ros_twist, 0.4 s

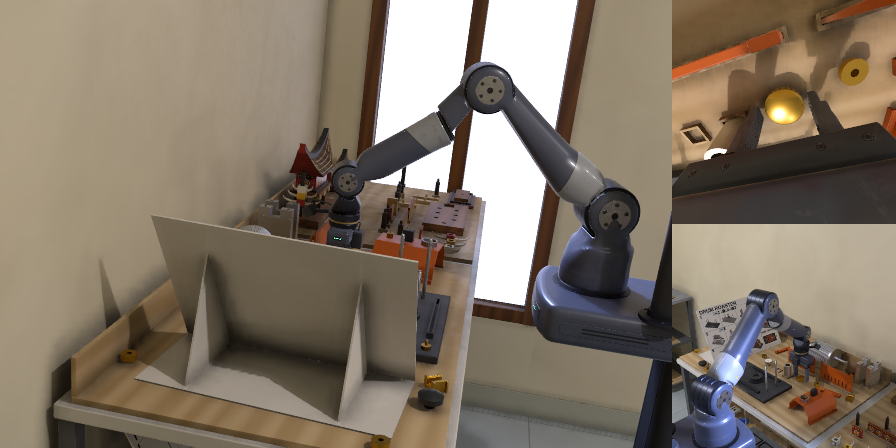R 598 101 36, 0 0 -100, 0 -100 0, 58. Base. Camera 321 1685 634, 18 -94 -28, -97 -21 9

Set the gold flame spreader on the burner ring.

twist: {linear: {x: 0.000, y: -0.001, z: -0.002}, angular: {x: 0.00, y: 0.00, z: 0.00}}
gripper: {position: 0.037}
cmd_vel: {linear: {x: 0.000, y: 0.000}, angular: {z: 0.000}}
